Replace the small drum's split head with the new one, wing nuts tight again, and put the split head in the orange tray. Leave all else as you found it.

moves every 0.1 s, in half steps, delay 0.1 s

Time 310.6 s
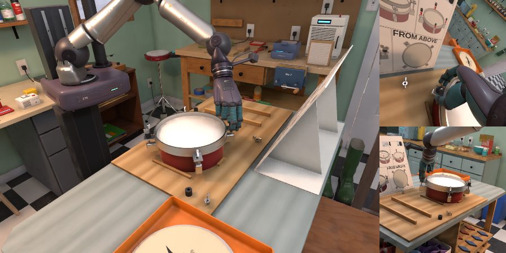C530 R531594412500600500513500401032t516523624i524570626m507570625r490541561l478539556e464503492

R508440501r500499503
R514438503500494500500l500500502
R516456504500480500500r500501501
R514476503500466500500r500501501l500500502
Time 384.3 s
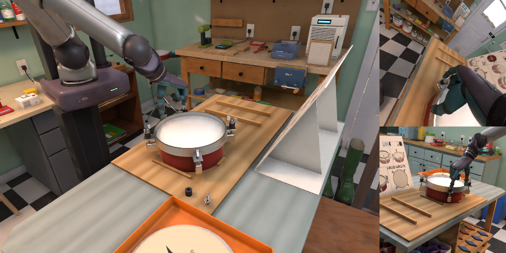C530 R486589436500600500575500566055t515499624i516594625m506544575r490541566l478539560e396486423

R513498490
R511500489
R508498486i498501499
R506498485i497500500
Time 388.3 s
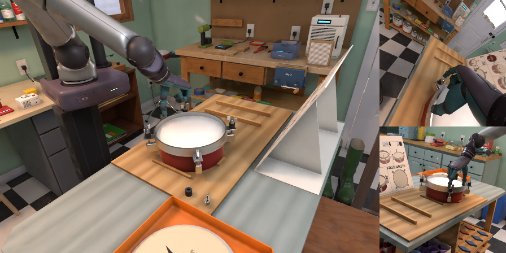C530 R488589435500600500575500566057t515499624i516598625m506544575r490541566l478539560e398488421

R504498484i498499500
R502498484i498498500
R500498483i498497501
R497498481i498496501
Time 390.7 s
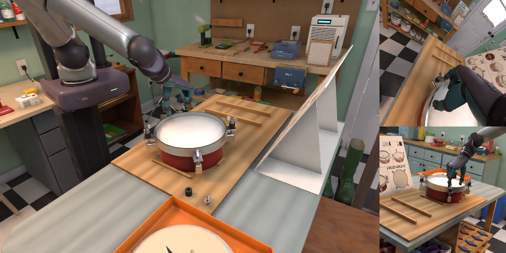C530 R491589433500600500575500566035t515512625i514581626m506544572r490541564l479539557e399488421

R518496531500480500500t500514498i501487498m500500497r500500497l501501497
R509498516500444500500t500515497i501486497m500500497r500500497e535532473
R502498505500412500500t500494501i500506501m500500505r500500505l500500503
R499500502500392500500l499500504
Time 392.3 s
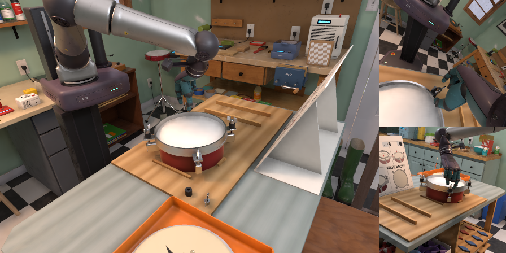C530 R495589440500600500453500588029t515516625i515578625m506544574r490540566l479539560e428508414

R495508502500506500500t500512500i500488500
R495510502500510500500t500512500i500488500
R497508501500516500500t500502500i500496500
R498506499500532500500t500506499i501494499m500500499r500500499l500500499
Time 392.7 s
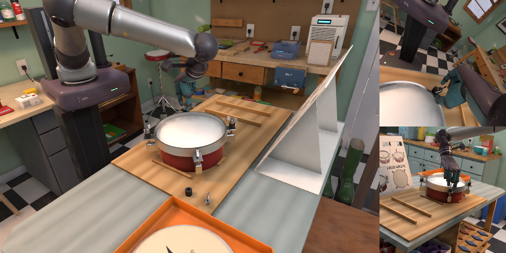C530 R495590440500600500455500589015t515526625i515568626m506544574r490540566l479539560e428508414

R496502499500548500500t500504500i500496500m499500500r499500500l501500500
R496502499500560500500t500504499i500496499m500500499
R496502500500564500500t500508498i500492498m500500498r500500498l501500498
R497502501501566498500t501513496i501487496m500500497r500500497
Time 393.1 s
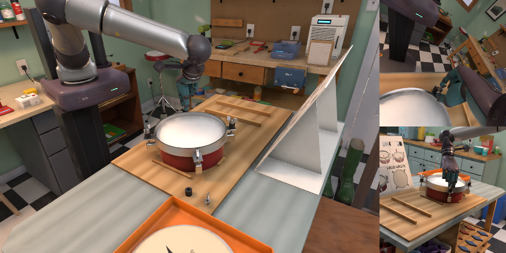C530 R495590440500600500477500597008t515530624i516563625m506544574r490540566l479539560e423506413

R497500501501566498500m500500497l501500497
R497498501501568498500m500500497r500500497l501500497
R498498499500566500500m500500497r500500497
R498498499500554500500m500500497l500500498
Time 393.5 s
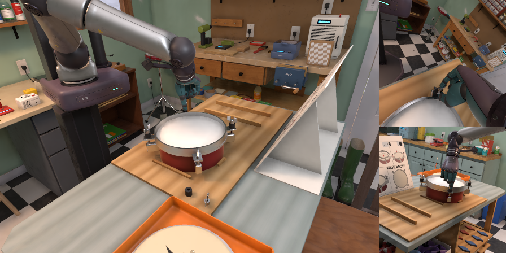C530 R495591440500600500514500599002t511534623i516559624m506544570r490540563l479539556e415501414

R499498497501540498500m500500497r500500497l500500498
R499498497501528498500
R499498497499524497500m500500497r500501497l500501498
R499498497498522499500
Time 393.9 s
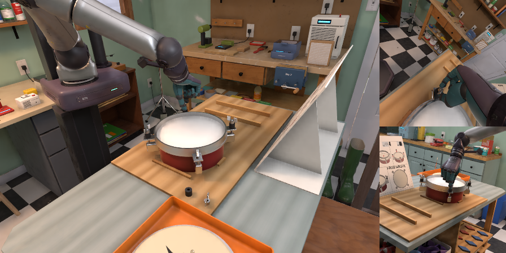C530 R495591440500600501539500592002t509534623i516559624m506544567r490540559l479539554e410496415

R497498501500494500500m500500497r500501498l500501498
hold
hold
Rt506508498m500501499r500501499l500501499
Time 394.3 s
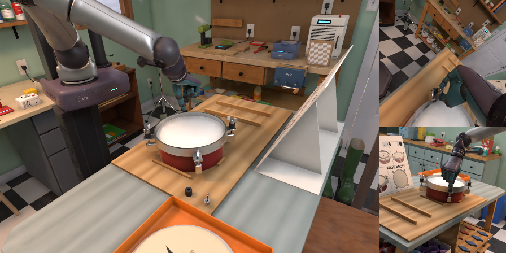C530 R495591440500600501541500591002t509535623i516559624m507544564r490541557l479541552e410496415

hold
R498498499500508500500t506509498r500502499
R498498499500520500500
R496498499500532500500t506510498i501491497
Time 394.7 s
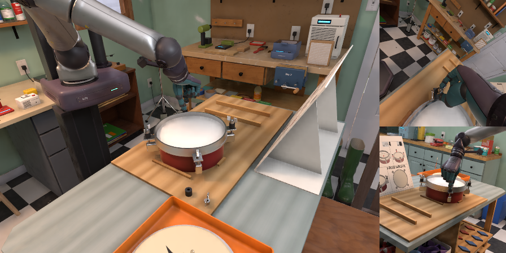C530 R495591440500600501540500592002t510534623i516559624m507545563r490542556l478542551e410496415

R498498499500540500500
R498498499500544500500
R498498499500544500500
R498498499498544499500
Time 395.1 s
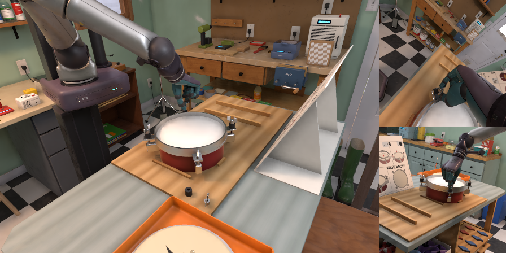C530 R494591441499600501557500582002t508535623i516559624m507545563r490543556l478542551e407493418

R498498499498544499500
R498498499498544499500
R498498499500544500500
R498498499500544500500
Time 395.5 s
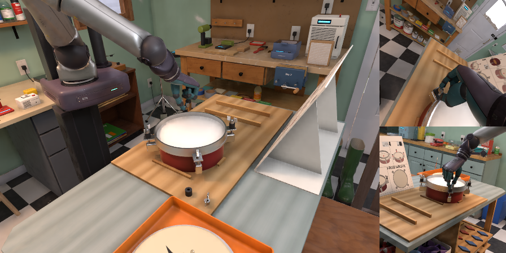C530 R494591441499600501575500566002t507535623i516558624m507545563r490543556l478542551e405488422

R499498497498544499500i501490497r499500500
R497498497498540499500
R497500497498532499500
R497500497498524499500
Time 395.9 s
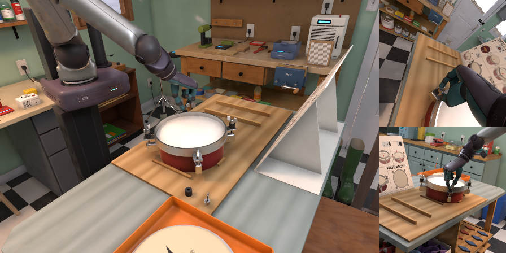C530 R495591441499600501589500546001t506535623i517558624m507545563r490543556l478542551e404483427

R497500497498518499500
R497500497498516499500
R497500497500516500500
R497498497500518500500
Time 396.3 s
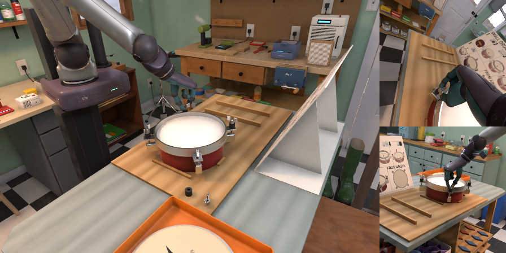C530 R495591441500600501593500537001t505535622i517558624m507545563r490543556l478542551e404481430

R495498496500518500500
R495498496498518499500
R495498496498516499500
R497498497498516499500
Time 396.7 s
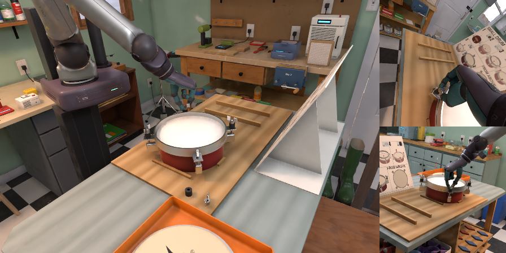C530 R495591441500600501596500528000t505536622i517558624m507545563r490543556l478542551e404479433

R498498495498516499500
R496498494498518499500
R496498494498518499500t512509499i500490497
R495498496498518499500
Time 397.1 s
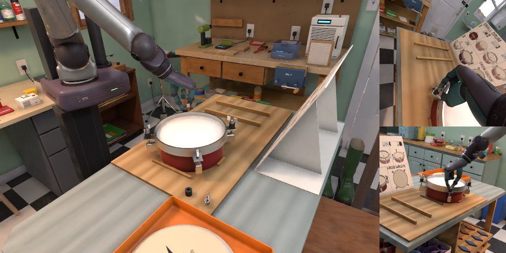C530 R495591441500600501598500521000t505536622i518558624m507545563r490543556l478542551e405478435

R495500496498516499500
R497500497500516500500t512509498i500489496
R497500497500518500500
hold
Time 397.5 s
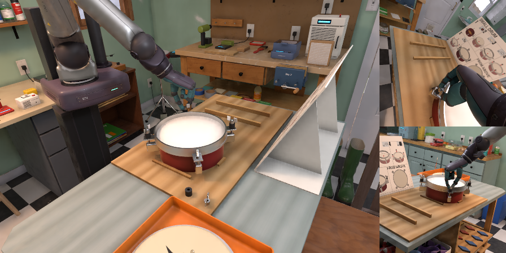C530 R495590441500600501599500513000t504537622i517558625m507545563r490543556l478542551e406476438

R495500496498512499500
Rt513510498i500489496
R498498499500500500500
hold
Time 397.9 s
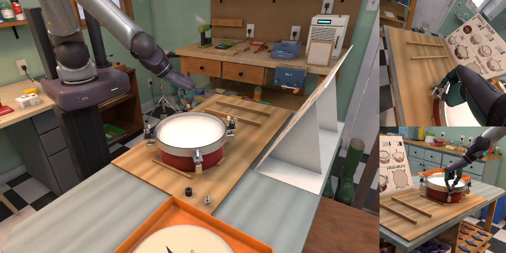C530 R495590441500600501600500508000t504537622i518558625m507545563r490543556l478542551e407475441

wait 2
Rt514510498
R496498499t513510498
Rt512508499i500494498m500500501
Rt510495503i500508502m499496513r500500501
Rt505475505i500531504m498509544r500500503l500499501
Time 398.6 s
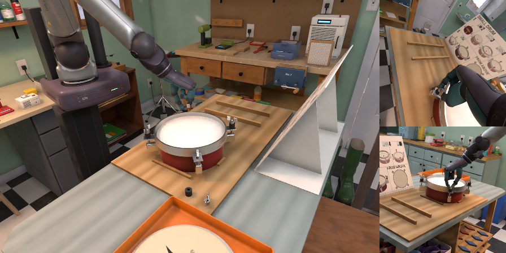C530 R495590441499600502600500510000t504537622i517557625m507545563r490543556l478542551e407475440

Rt508461503i504542501m497546559r500499503l501499503
Rt509460499i502540498m500563545r500499505l501498506
Rt506473496i506522496m502551518r500498507l501498507
Rl500499505
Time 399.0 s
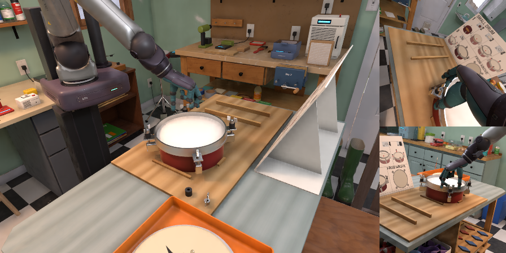C530 R495590441500600501600500509073t511501626i520597627m504582624r490542560l479540554e407475440

Rm501508499r500499503
Rr500500502l500500501
hold
R497482501
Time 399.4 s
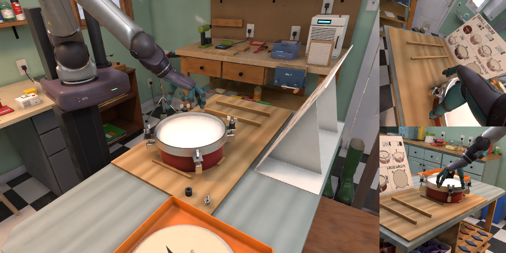C530 R495590441500600501600500508096t515488623i524604625m506606625r490540565l478539559e407475440

R496458500t500502500i500498500m500497500
R495446474500504500500t500503501m500498501
R494448439500512500500t500503501m500498500
R496464402500520500500t500507501i500499499m500495500
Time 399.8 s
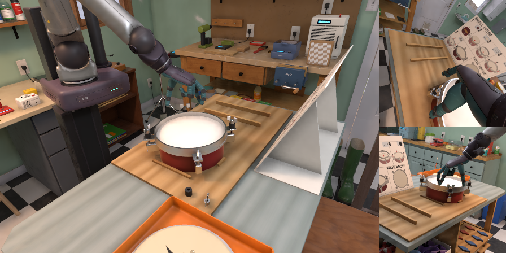C530 R495585440500600501600500508096t515490623i524600626m506604625r490541566l478539559e404473444

R498480381500524500500i500498499m500493500
R499492373498526499500t500505500i500495499m500489500
R501498369498526499500t500506500m500493500
R500502366498528499500t500510500m500495500
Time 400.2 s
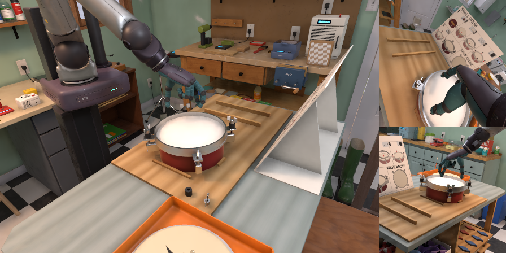C530 R495581423500600501600500496084t515497624i523594628m506597625r490541566l478539559e403473443

R500504366498528499500t500507500i500494499m500493500
R496504365498528499500t500511500i500491499m500489500
R494502364498528499500t500506500i500490500m500493500
R494502364498528499500t500511500i500490500m500490500
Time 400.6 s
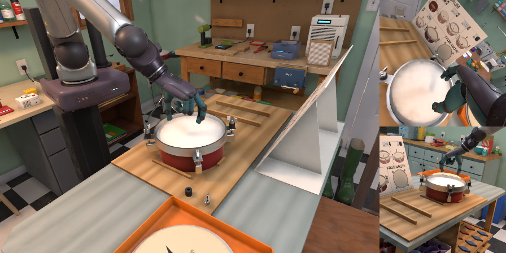C530 R496582400500600501598500480065t515506625i523586626m506587625r490541566l478539559e406477436

R496502365498528499500t500502500i500499500m500498500r500500499
R497510369498528499500t500499500i500499500m500499500r500499500
R497522374498528499500t500509500i500495500m500495500
R497544400498522499500i500495500m500495500
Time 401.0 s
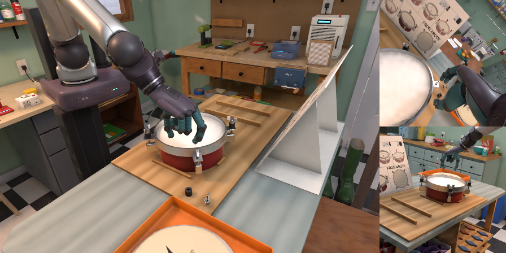C530 R496583377500600501593500464053t515513625i523580626m506581625r490540566l478539559e410483430

R499566433i500495500m500495500
R499582465i500495500m500495500r500501500
R499586487t500502499i500498499m500498499
R500574496t500500499i500498500m500499500
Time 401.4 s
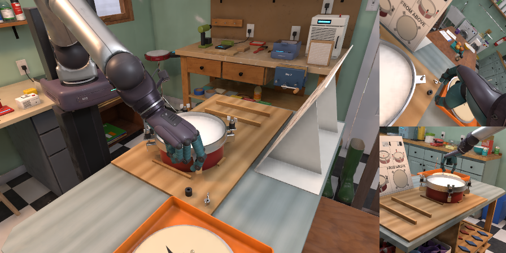C530 R496592363500600500590500456037t515522625i523574626m506574625r490540566l478539559e415491422

R500554500t500503500i500498500m500498500
R500532500t501508499i500495500m500496500r500500498l501501499
R499514502t501513497i500493498m500493498r500500497l501501497
Rt500497500i500501500m500499500r500500501l500500501
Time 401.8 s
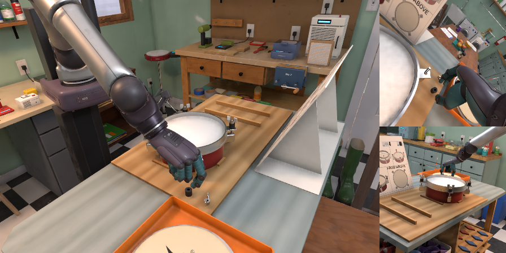C530 R496603363501600500590499456030t515526624i523570625m506571625r490540566l479539559e416496417

R499500502m500502501r500500502
Rt499491502r500500502l500500502
hold
R499502502
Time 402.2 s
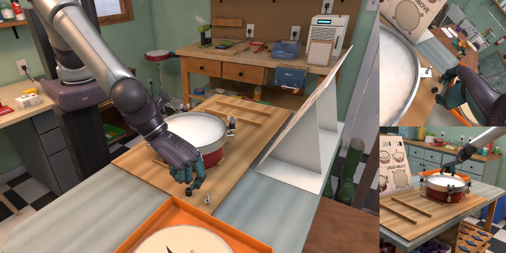C530 R496603363501600500590499456032t515524624i523571625m506571625r490540566l478539560e416497417

R499516502
R501530503
R502538501
R500536500
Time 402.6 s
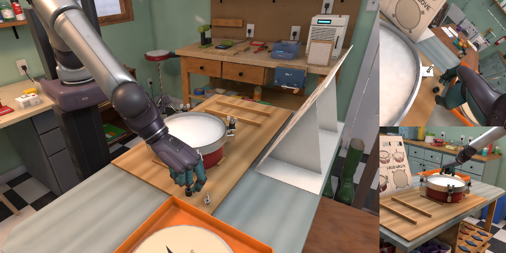C530 R496606363501600500590499456033t515523624i523571625m506571626r490540566l479539559e417498416

R498530499
R498522499
hold
hold
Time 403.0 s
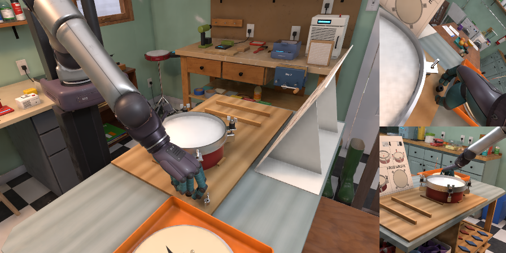C530 R496612363501600500590499456033t515523624i523571625m506571626r490540566l479539559e418502413

hold
Rt500509500i500492500m500491500
Rt500513500i500488500m500488500
Ri500488500m500488500
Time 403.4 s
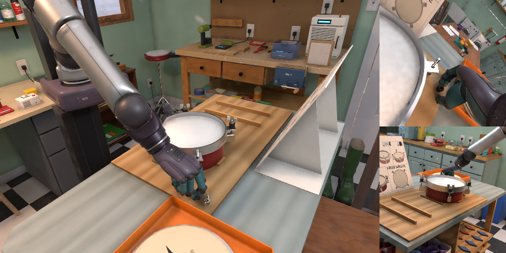C530 R497612363501600500590499456025t515527625i523567626m506566626r490540566l479539559e418502413

Rt500504499i500498499m500498499r500500499
Rt501509497i500496498m500497498r500500497l500500498
Ri499496498m500497498l501500497
Rt501505499i499496499m500498499r500500497
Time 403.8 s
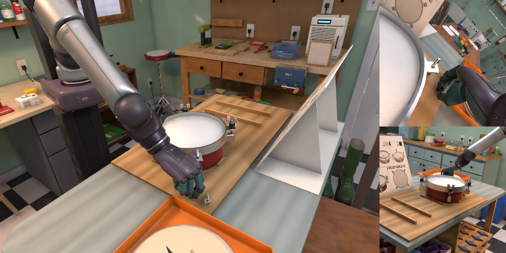C530 R497612363501600500590499456011t515535624i524561625m506559625r490540564l478539558e418502413

Rt501505499i499495499m500498499r500500497l501501498
Rt501507498m500497499r500500497l500500498
Rr500500497l500500498
Rt501509497i499494498r500500497l500500498
